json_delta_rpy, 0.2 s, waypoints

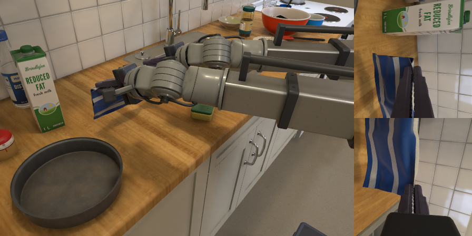R 802 244 1065, 92 4 -40, 40 2 92, 2. L 792 415 1065, 92 4 -40, 40 2 92, 3. Camera 282 734 1398, 51 -62 -59, -76 -65 3

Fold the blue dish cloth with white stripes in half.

{"right": {"position": {"x": 3.3, "y": -0.8, "z": 4.8}, "rotation": {"roll": 0.0, "pitch": -1.0, "yaw": 0.0}, "grip": 0.00}, "left": {"position": {"x": 2.6, "y": -0.3, "z": 4.9}, "rotation": {"roll": 0.0, "pitch": -1.1, "yaw": -0.1}, "grip": 0.07}}
